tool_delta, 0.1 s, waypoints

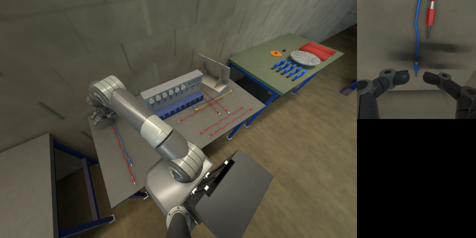R -578 829 578, -19 96 21, -85 -5 -52, 23, tips 0 -25 157, 30 125 157, 0 22 160, -30 125 157. Base. Head -44 56. Camera 1698, 0 83 55, 100 0 0

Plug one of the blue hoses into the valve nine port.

R499500506500502500498t500500500i500500500m500498500r500500500 B500500499 E502500
